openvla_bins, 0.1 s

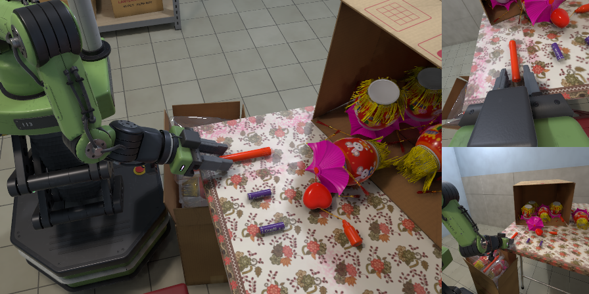R 4 22 878, 86 15 50, 24 74 -63, 34. Camera 704, 0 -65 -76

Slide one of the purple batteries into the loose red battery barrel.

131 127 123 125 122 133 93
